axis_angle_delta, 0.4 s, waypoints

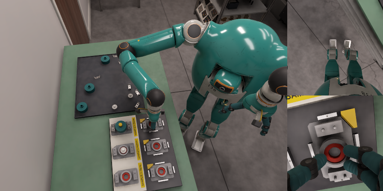R 422 -234 56, 0 -1 -100, -88 -48 0, 22, tips 0 -20 145, 12 19 146, -12 19 146. L 363 85 307, 0 0 -100, 0 -100 0, 126, tips 0 75 145, 12 -74 147, -12 -74 147. Base. Camera 779 -90 916, -47 -26 -85, -49 87 1

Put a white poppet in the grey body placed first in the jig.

right position: 0.0 0.0 2.6; gripper: 2.4; thumb: 0.0 -0.1 0.0; index: 0.0 0.1 0.0; middle: 0.0 0.1 0.0
left position: 0.0 0.0 0.0
